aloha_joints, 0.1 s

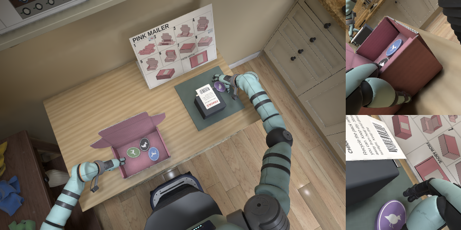R joints 36 57 -31 53 104 -56 -25, 551 -479 906, 0 0 -100, 93 37 0, 81, tips 12 -10 103, 18 88 104, 3 89 105. L joints 44 55 -62 93 -97 58 105, 417 169 888, 0 -2 -100, -2 100 -2, 5, tips 13 -46 103, 18 -63 105, 4 -64 104. Torso joints 351. Base. Camera 262 -54 1940, 24 -12 -96, -45 -89 0
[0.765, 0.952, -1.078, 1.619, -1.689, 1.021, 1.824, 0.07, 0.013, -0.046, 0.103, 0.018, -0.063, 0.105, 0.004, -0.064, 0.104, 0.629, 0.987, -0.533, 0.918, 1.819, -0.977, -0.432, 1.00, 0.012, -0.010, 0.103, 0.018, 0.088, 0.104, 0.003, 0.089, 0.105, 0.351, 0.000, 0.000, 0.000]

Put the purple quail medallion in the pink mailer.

[0.763, 0.951, -1.077, 1.617, -1.685, 1.020, 1.820, 0.00, 0.015, -0.057, 0.097, 0.018, -0.059, 0.104, 0.004, -0.062, 0.104, 0.625, 0.978, -0.531, 0.908, 1.817, -0.969, -0.446, 1.00, 0.012, -0.009, 0.103, 0.018, 0.088, 0.104, 0.003, 0.088, 0.105, 0.351, 0.000, 0.000, 0.000]
